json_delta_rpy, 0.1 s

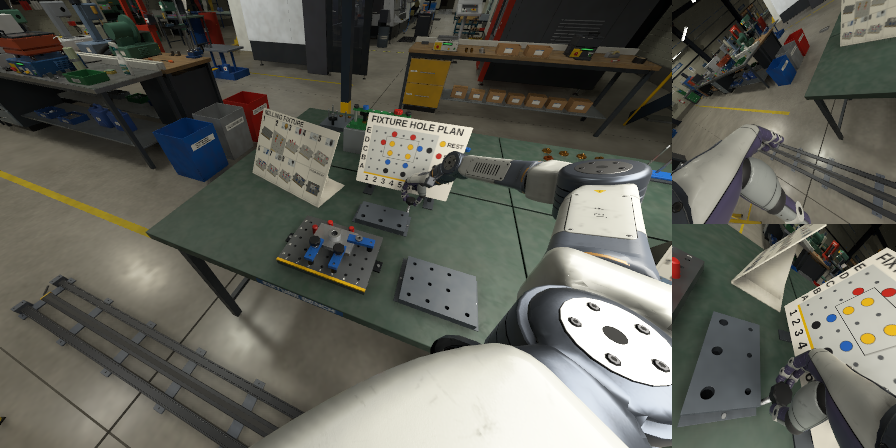R 563 -591 938, 0 0 -100, 99 17 0, 27, tips 15 26 124, 24 67 125, 6 68 125, -10 40 58, -21 40 53. L 412 464 1216, 0 0 -100, -100 0 0, 96, tips 15 12 123, 21 -106 124, 4 -106 125, -13 -107 122, -28 -104 102. Base. Head -28 47. Camera 121 -38 1492, 61 -32 -73, -47 -88 0

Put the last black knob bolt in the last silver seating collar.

{"right": {"position": {"x": -2.2, "y": 11.0, "z": 11.4}, "rotation": {"roll": 0.0, "pitch": 0.0, "yaw": 1.0}, "grip": 0.12, "thumb": {"thumb_x": -0.1, "thumb_y": -1.7, "thumb_z": 1.0}, "index": {"index_x": -0.1, "index_y": 0.9, "index_z": 0.0}, "middle": {"middle_x": 0.1, "middle_y": 1.1, "middle_z": 0.6}}}
